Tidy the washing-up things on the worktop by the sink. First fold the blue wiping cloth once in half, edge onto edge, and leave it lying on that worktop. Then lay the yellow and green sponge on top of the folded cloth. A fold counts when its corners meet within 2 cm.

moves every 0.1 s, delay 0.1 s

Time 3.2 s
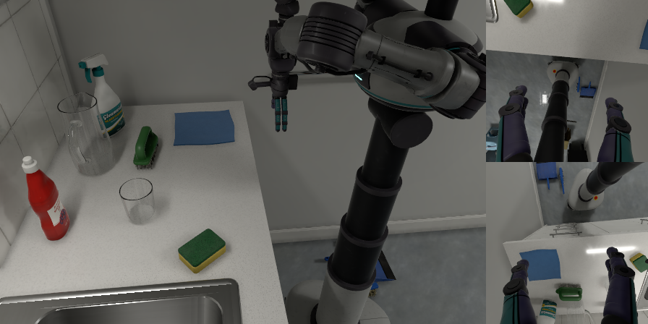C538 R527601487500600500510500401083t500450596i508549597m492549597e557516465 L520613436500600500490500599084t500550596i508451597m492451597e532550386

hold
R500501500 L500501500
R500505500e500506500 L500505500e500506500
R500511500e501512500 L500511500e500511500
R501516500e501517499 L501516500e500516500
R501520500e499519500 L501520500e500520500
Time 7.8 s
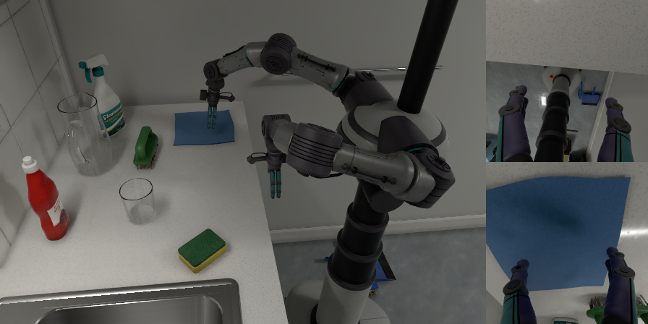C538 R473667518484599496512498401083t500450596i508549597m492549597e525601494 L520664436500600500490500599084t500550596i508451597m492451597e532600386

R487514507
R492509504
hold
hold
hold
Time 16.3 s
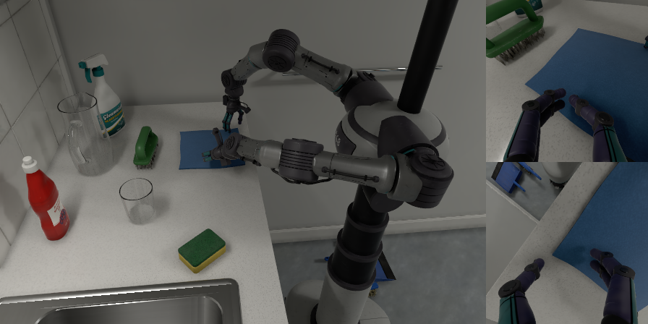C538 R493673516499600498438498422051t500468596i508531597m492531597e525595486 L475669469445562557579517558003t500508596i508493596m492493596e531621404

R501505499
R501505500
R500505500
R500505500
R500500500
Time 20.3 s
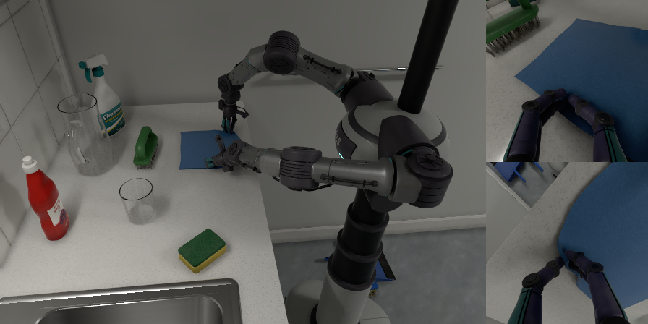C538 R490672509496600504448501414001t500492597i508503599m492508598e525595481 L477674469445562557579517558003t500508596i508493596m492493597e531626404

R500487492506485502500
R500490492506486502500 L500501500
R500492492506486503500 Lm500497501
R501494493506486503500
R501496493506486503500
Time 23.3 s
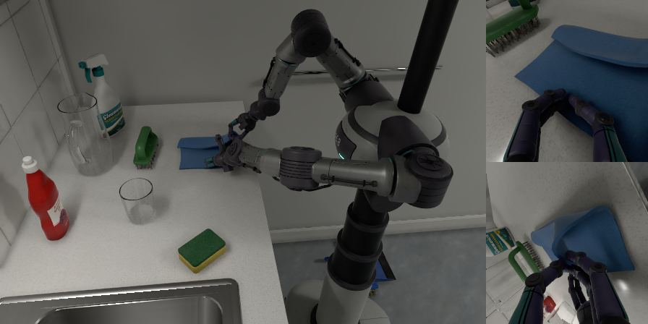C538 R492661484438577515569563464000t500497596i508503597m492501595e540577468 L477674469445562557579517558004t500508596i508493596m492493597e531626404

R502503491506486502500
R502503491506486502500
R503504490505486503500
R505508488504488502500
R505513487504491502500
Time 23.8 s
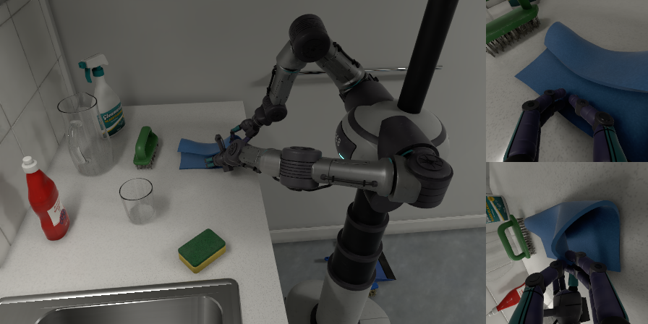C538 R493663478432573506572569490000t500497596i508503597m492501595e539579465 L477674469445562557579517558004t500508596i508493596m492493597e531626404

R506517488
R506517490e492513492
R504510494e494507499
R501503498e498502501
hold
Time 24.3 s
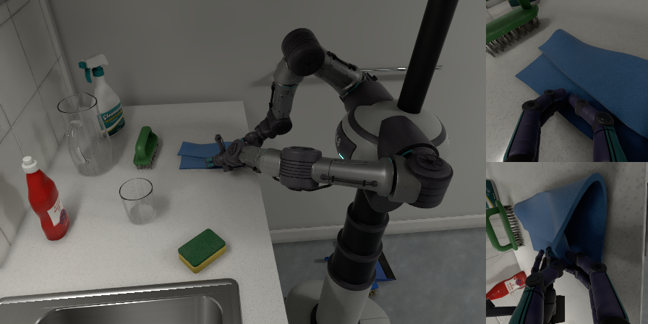C538 R496670473430572504571570495000t500497596i508503597m492501595e535586460 L477674469445562557579517558004t500508596i508493596m492493597e531626404

hold
R499494505498504499500
R499489510496508498500
R498486513495512497500
R497485514494514497500
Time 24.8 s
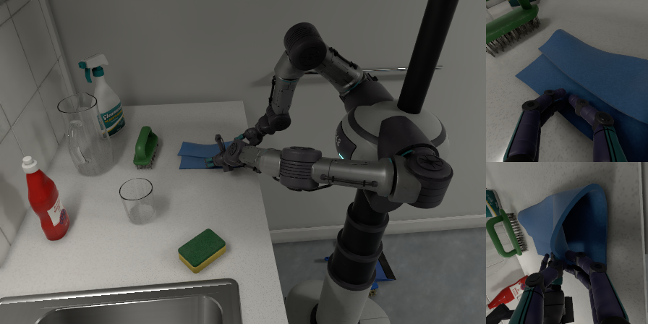C538 R496667476432573507572568487000t500497596i508503597m492501595e536583463 L477674469445562557579517558004t500508596i508493596m492493597e531626404

R497487513494514497500
R498491512494514497500
R498494511494515497500
R497496510494515497500
R497497510494514497500
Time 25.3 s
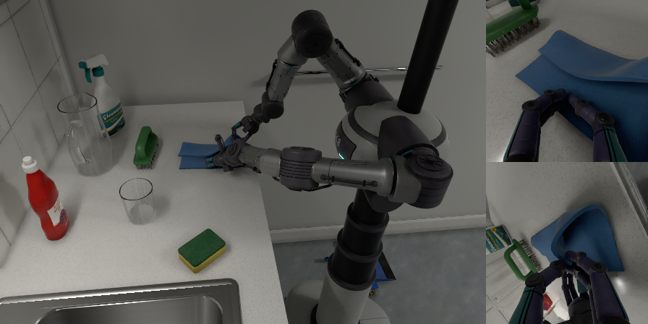C538 R494662483440578515569561460000t500497596i508503597m492501595e540577467 L477674469445562557579517558004t500508596i508493596m492493597e531626404

R498497510494514497500
R498497510494515497500
R498497510494515497500
R498497510494514498500
R498497510494514498500
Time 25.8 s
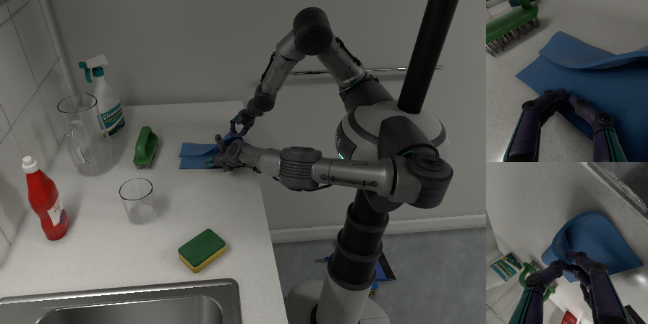C538 R493661488449584521557551436000t500497596i508504597m492501595e541576469 L477674469445562557579517558004t500508596i508493596m492493597e531626404

R497497510494514497500
R497497510494514497500
R498498510494515497500
R499499510494515497500
R499501510494514497500
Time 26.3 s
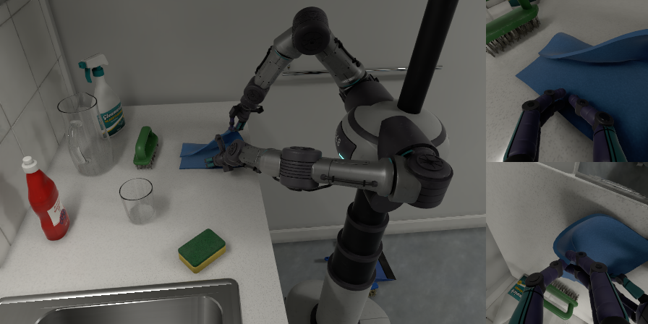C538 R492659494460588524540540417000t500497596i508504597m492501595e540577470 L477674469445562557579517558004t500508596i508493596m492493597e531626404

R499503509494514498500
R500504509494514497500
R500504509494514497500
R499504509494515497500e493507501
R500504509494515497500e493507500
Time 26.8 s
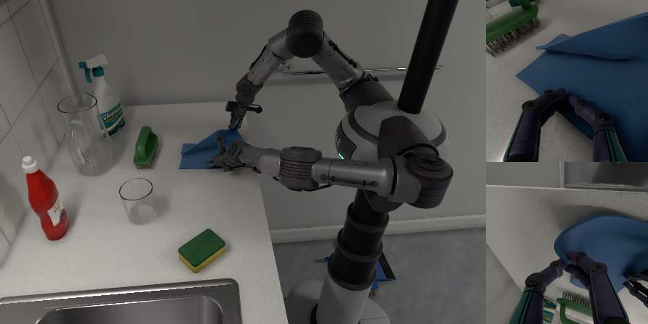C538 R492661499471593523517528406000t500497596i508504597m492500595e537579472 L477674469445562557579517558004t500508596i508493596m492493597e531626404

R500504509494514498500e493507502
R500504509493514498500
R500504509493514497500
R500504508494514497500
R500504508494514497500
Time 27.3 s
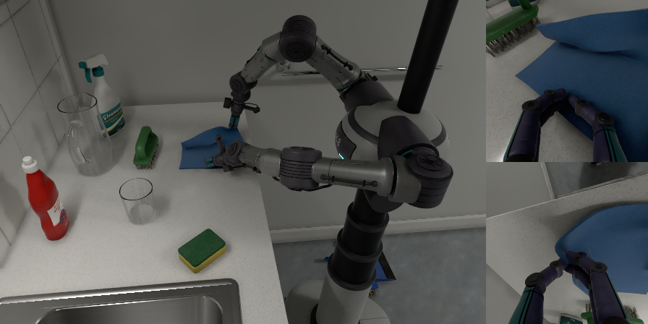C538 R492664504481597517492516402000t500497596i508504597m492500595e533583474 L477674469445562557579517558004t500508596i508493596m492493597e531626404

R500504509494515497500
R500505510494515497500
R500504509494514497500
R500504509494514497500
R500505510494514498500
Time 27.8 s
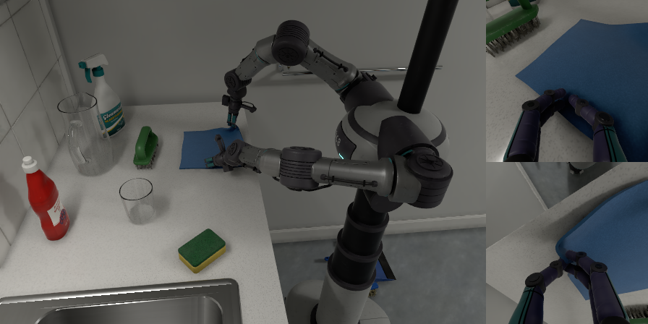C538 R493666509491599510466506406000t500497596i508504597m492500595e530587477 L477674469445562557579517558004t500508596i508493596m492493597e531626404

R500506509495512498500
R500506508496510498500
R500506508496510498500
R500507509496510498500
R500508508496509498500
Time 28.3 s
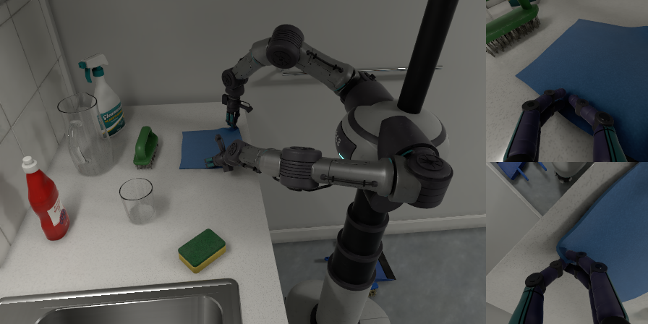C538 R493670513496600502447500415000t500497596i508504597m492500595e527591483 L477674469445562557579517558004t500508596i508493596m492493597e531626404

R499509505496508499500e495511505
R496508496497506499500
R492507487
R494505489500501500500
hold
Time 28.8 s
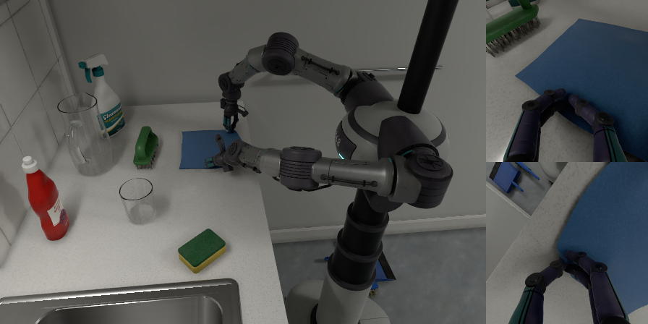C538 R491674512498600498438497422000t500497596i508504597m492500595e525597484 L477674469445562557579517558003t500508596i508493596m492493597e531626404

hold
hold
R500495500t500504497i500495498m500502500
R500491500t500491501i500508501m500514503
R501489501t500477501i500522501m500523503
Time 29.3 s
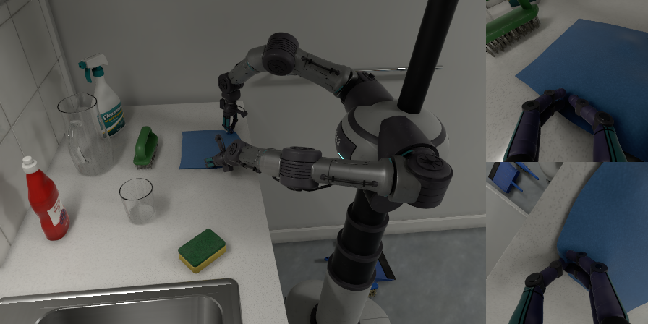C538 R491673512498600498438497422000t500496596i508504597m492501595e525596483 L477674469445562557579517558004t500508596i508493596m492493597e531626404

R502490503t500473500i500527500m500526502
R503493505t500477499i500524498m500525499
R504495507t500488499i500513498m500515499
R505496508t500495499i500505499m500508499
R505497508m500502500
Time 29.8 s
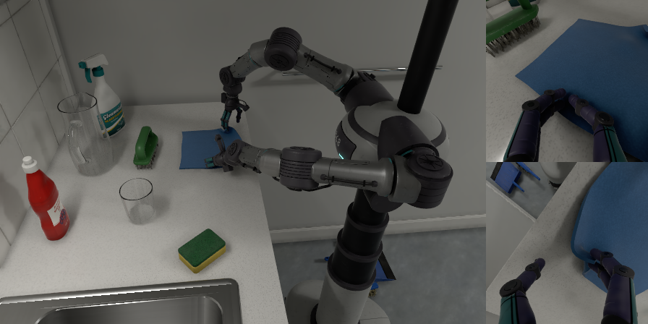C538 R492669514498600498438497422051t500469596i508532597m492530597e526593484 L477674469445562557579517558004t500508596i508493596m492493597e531626404

R503498505i500499500
Lm500499502
hold
hold
Lm500498501
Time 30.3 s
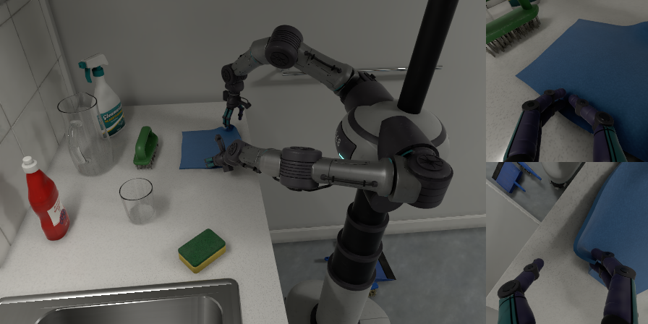C538 R493668516498600498438497422052t500468596i508532597m492531597e527593485 L477674469445562557579517558003t500508596i508493596m492494597e531626404

Rm500507500
hold
hold
Rm500505500
Rm500505500
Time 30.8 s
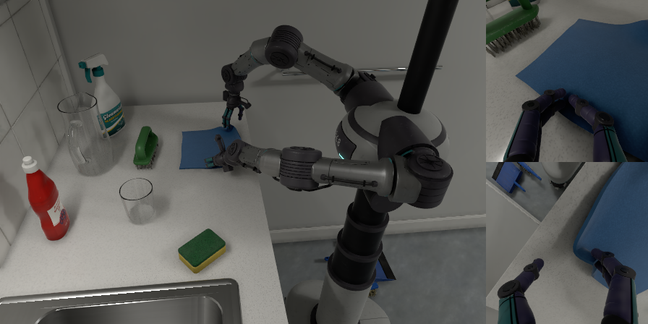C538 R493668516498600498438497422055t500468596i508532597m492536597e527593485 L477674469445562557579517558003t500508596i508493596m492494597e531626404

hold
Rm500504500 Lm500497500
Rm500504500
Rm500504500
Rm500504499
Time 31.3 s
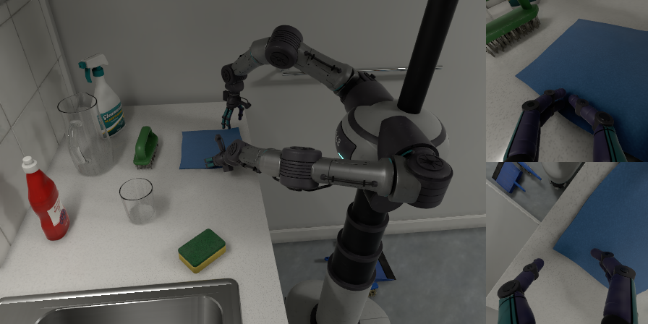C538 R493668516498600498438497422058t500468596i508531597m492543597e527593485 L477675469445562557579517558004t500508596i508493596m492493596e531626404

Rm500504499
Rm500504499
hold
R500501500m500495500
R501503500m500491500
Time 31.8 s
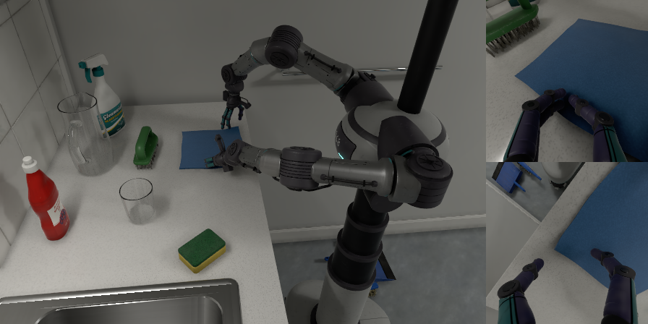C538 R493668516498600498438497422060t500468596i508531597m492548596e527593485 L477675469445562557579517558004t500508596i508493596m492493596e531626404

R501504500500501500500m500488500 Lm500498502
R501505499m500489500
R502505499i500497500m500499501 Lm500499502
R502505500t500507500i500493500m500497501
R501505500500501500500t500499500i500501500m500497500
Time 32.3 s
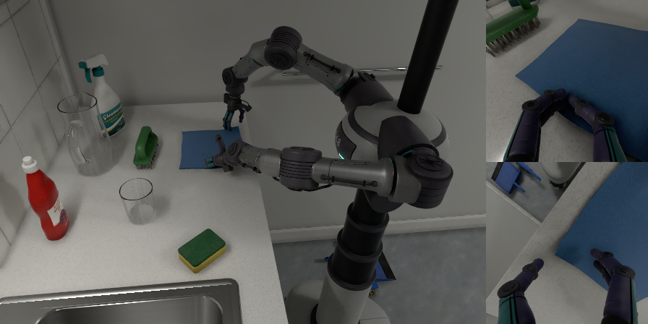C538 R494671515498600498437497422054t500468596i508530597m492536597e526593486 L477674469445562557579517558003t500508596i508493596m492493597e531626404

R501505500t500500501i500499500m500497500 Lm500498501
R501505500t500505500i500497500m500493500
R501505500t500499500i500502500m500500499
R500505500m500499500
R500505500499500500500
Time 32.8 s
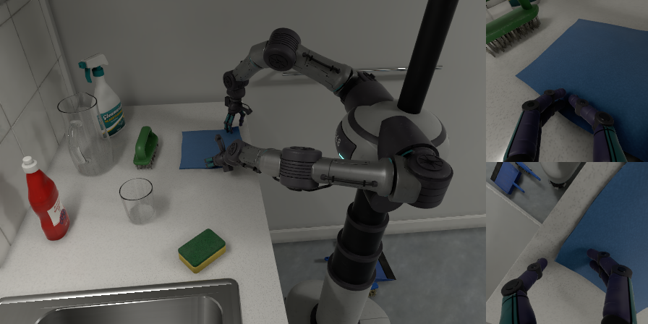C538 R494674515498600498436497423047t500471596i508528597m492531597e526595486 L477674469445562557579517558003t500508596i508493596m492493597e531626404

R500505500
R500505500
R500505500
R500500500m500499500 L500500500m500498500
Ri500501500m500499500
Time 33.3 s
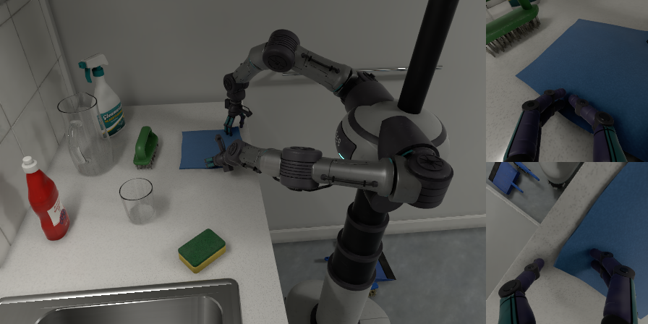C538 R494675515498600497436496423052t500468596i508531597m492532597e525596488 L477674469445562557579517558003t500508596i508493596m492493597e531626404

Lm500498500
hold
hold
Rm500499500
hold
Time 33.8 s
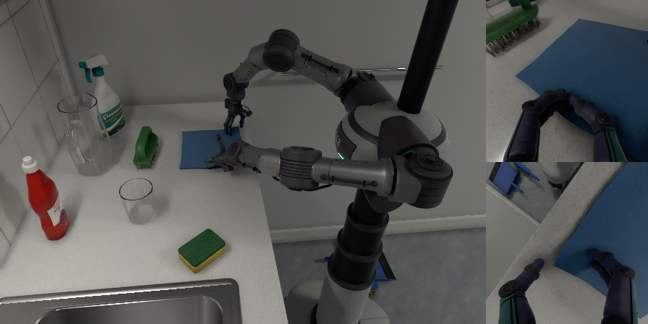C538 R494675515498600497436496423052t500468596i508531597m492532597e525596487 L477674469445562557579517558004t500508596i508493596m492493597e531626404

R500500499t500503500i500496500m500496500
R499501498t500504500i500495500m500495500 Lm500499501
R499501498t500504500i500495500m500495500
R499501498t500503500i500495500m500495500
R498501498t500503500i500495500m500495500
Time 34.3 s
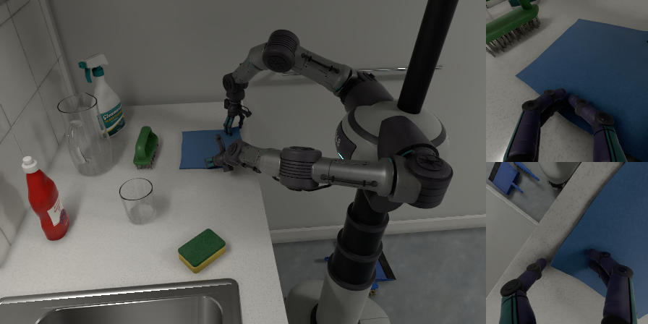C538 R494675515498600497436496423045t500472596i508527597m492529597e525596487 L477674469445562557579517558004t500508596i508493596m492493597e531626404

R498501498t500504500i500495500m500495500
R499501498t500505500i500495500m500495500
R499501498t500505500i500495500m500495500
R498501498t500505500i500495500
R498501498t500505500i500495500m500495500
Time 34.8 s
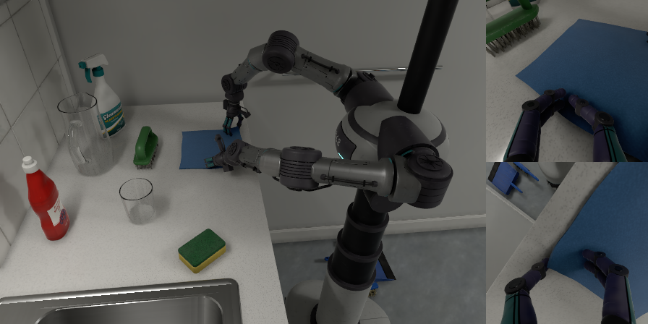C538 R493675514498600497436496423034t500477596i508522596m492523596e525596486 L477674469445562557579517558004t500508596i508493596m492493597e531626404

R498501498t500505500i500495500
R498501498t500505500m500496501
R498501498t500505500i500496501m500496501
R498501498t500505500i500496501m500496501
R498501498t500505500i500496500m500496500 Lm500499500
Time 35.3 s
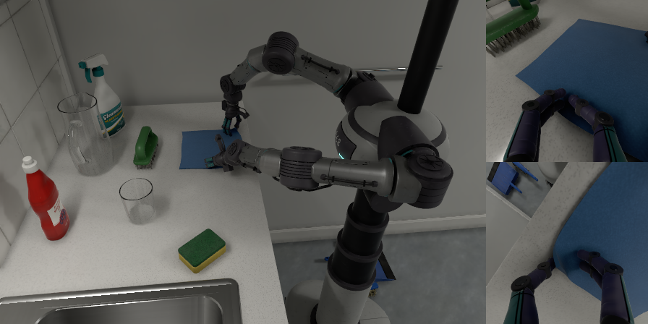C538 R492675512498600497436496423021t500484596i508516597m492518597e525597486 L477674469445562557579517558004t500508596i508493596m492493597e531626404

R498501498t500505500i500495500m500495500
R498501498t500505500i500495500m500495500
R498501498t500505500i500495500
R499501498t500505500i500495500m500496500 Lm500500501
Rt500505500i500495500m500496500
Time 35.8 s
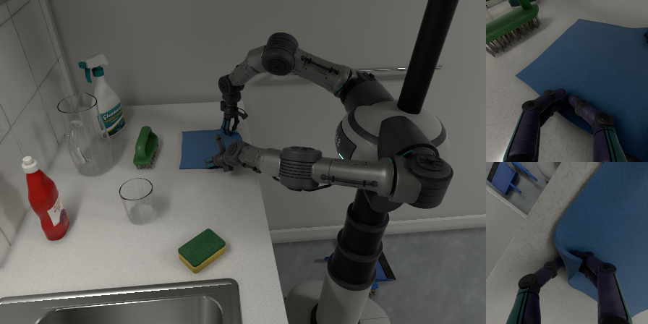C538 R491675511498600497436496423008t500491596i508510597m492512596e525597485 L477674469445562557579517558004t500508596i508493596m492493597e531626404

Rt500506499i500495500m500496500
Rt500506499i500495500m500496500
Rt500506499i500495500m500496500
Rt500506499i500494500m500495500
Rt500503499i500493499 Lm500499500
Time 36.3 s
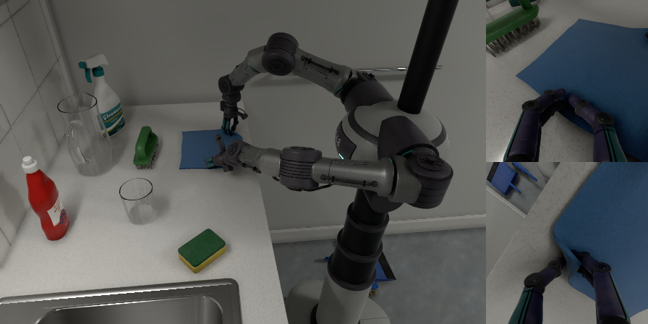C538 R491675511498600497436496423002t500495597i508507598m492509597e525597484 L477674469445562557579517558003t500508596i508493596m492493597e531626404

R500499499502498500500t500502499i500498499m500494500
R499495498504494501500m500493499
R499491496505490502500m500493499
R499487494506487502500m500492499
R499486494506486502500m500492499
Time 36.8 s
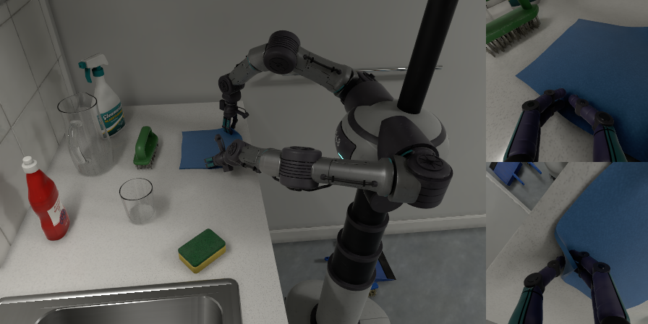C538 R490672510496600503445500416002t500493598i508507598m492506598e525595482 L477674469445562556579517558004t500508596i508493596m492493597e531626404

R499486494506486503500t500504498i500498499
R499488493507486503500t500510496i500494498m500494497
R499491493507486503500t500513494i500492497m500492495
R500493493506486503500
R501494493506486502500
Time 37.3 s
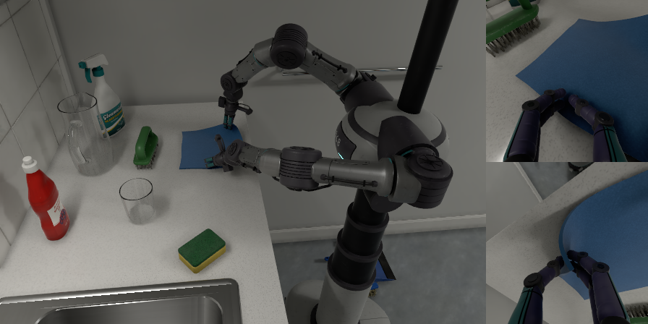C538 R490666506489599513469509405000t500493598i508505597m492505598e529589476 L477674469445562557579517558003t500508596i508493596m492493597e531626404

R501495493506486502500
R501496493506486503500
R501496493506486503500
R501496493506486503500
R501497493506485503500
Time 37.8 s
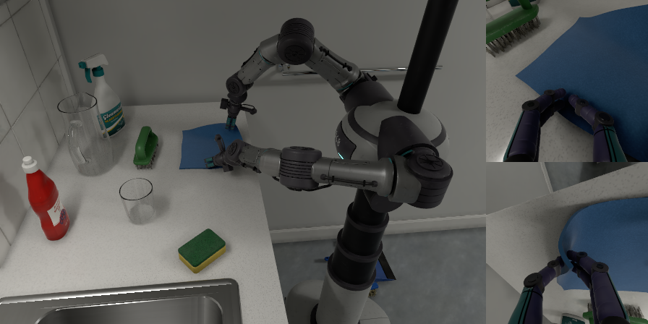C538 R490664503480596520494519402000t500493598i508504597m492505598e532584473 L477674469445562557579517558004t500508596i508493596m492493597e531626404

R501496493506486502500
R501496493506486502500
R500496493506486503500 Lm500500501
R501497493506486503500
R501496493506486503500
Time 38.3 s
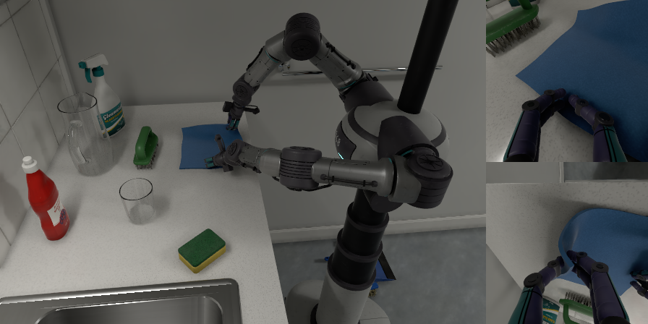C538 R490662499469592524519531407000t500493597i508504597m492504598e536581472 L477674469445562557579517558003t500508596i508493596m492493597e531626404

R501496493506486503500
R501496493506486503500 Lm500500499
R501496494506485502500
R501496493506485502500
R501497493506486503500
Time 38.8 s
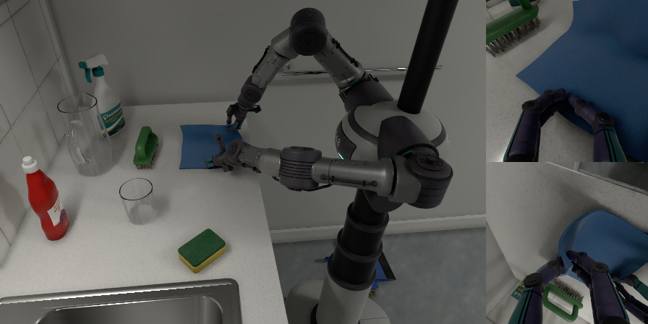C538 R490660495458587524541542419000t500494597i508504597m492504598e539578471 L477674469445562557579517558003t500508596i508493596m492493596e531626404

R502497492506486503500
R502499492506486503500 Lm500500501
R502501491507486503500
R503502490506486502500e501499500
R503502490506486502500
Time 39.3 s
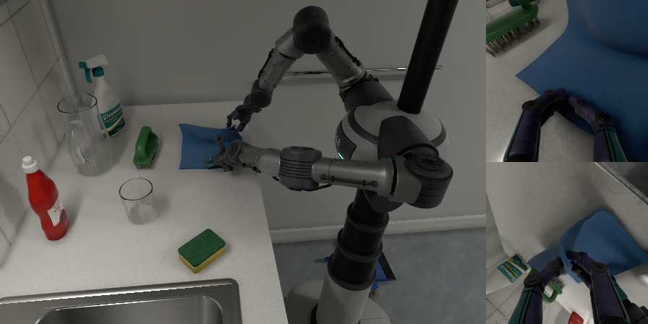C538 R491659490447582522558554439000t500494597i508504597m492504598e541576470 L477674469445562557579517558003t500508596i508493596m492493597e531626404

R503502491506486503500
R503502491506486503500
R503503490506486503500
R503503490506485502500
R503502491506486502500
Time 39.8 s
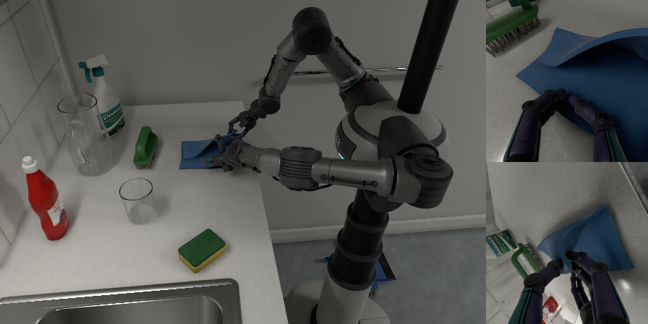C538 R492660485438577515568562462000t500494597i508504597m492504598e540576469 L477674469445562556579517558003t500508596i508493596m492493597e531626404

R503502491506486503500
R503502490506486503500
R503503490506486503500
R503507489505487502500
R505513488504490502500
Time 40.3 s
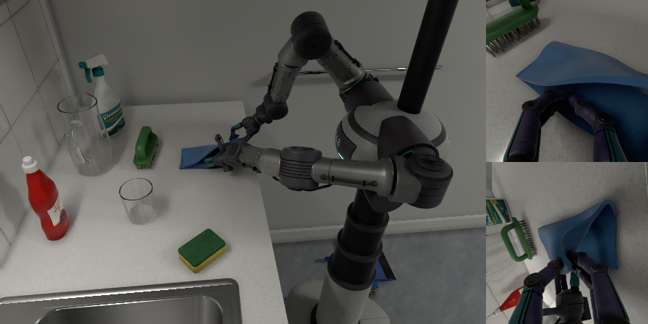C538 R494662479432573506572569489000t500494597i508504597m492504598e540578466 L477674469445562557579517558003t500508596i508493596m492493597e531626404

R506518488503495501500
R506520489501498500500
R504514492e492512494
Re497505499
R500501500
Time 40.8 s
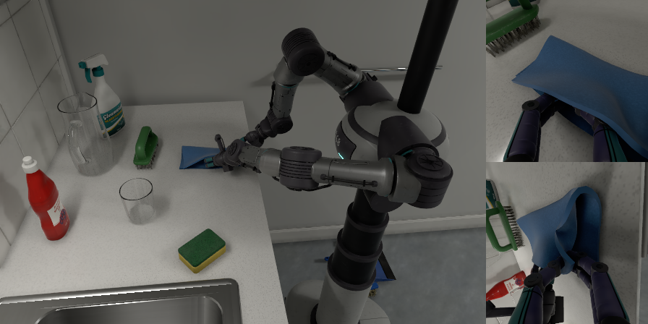C538 R496670474431572503572570496000t500494597i508504597m492504598e535585460 L477674469445562557579517558003t500508596i508493596m492493597e531626404

hold
hold
hold
L500500500
L500498499
